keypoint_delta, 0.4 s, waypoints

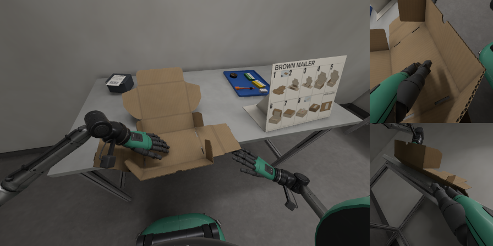R 272 583 229, -66 67 32, -61 -74 29, 29, tips 56 104 74, 27 143 97, 4 153 101, -17 142 101, -40 123 85. L -160 458 221, -20 98 -6, -91 -21 -35, 29, tips 55 -104 74, 27 -143 97, 4 -153 102, -17 -144 98, -40 -122 85. Base. Head -8 40. Camera 1271, 1 75 66, 100 -2 0

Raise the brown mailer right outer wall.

R488412540510513479496512476t500500500i500500500m500500500r500503496l500499500 L503514503498495494469494483t500500500i500500500m500518516r500500500l500500500 B500500500
